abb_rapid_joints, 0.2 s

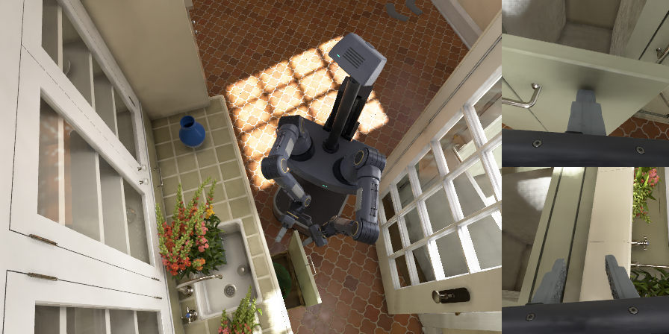R joints -20 70 9 114 33 -82 -117, 540 -11 913, 96 -5 -29, 29 0 96, 46. L joints 14 81 -7 112 -35 -57 -27, 451 103 702, 64 -48 -61, -60 -80 0, 0. Torso joints 556. Camera 869 100 2443, -35 -25 -90, -50 87 -4
T_ROB_R: MoveAbsJ [-19.6,69.5,9.2,113.8,32.7,-82.4,-117.1], vmax, fine, tool0;
T_ROB_R: g_MoveTo 46.0;
T_ROB_L: MoveAbsJ [14.4,81.1,-6.7,111.6,-35.1,-57.0,-26.6], vmax, fine, tool0;
T_ROB_L: g_MoveTo 0.0;
Set_torso [556.3];

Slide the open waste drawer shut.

T_ROB_R: MoveAbsJ [-16.1,63.0,15.3,119.5,36.2,-88.4,-106.0], vmax, fine, tool0;
T_ROB_L: MoveAbsJ [11.5,83.0,-3.6,106.4,-32.4,-54.9,-25.7], vmax, fine, tool0;
T_ROB_L: g_MoveTo 0.3;
Set_torso [555.0];
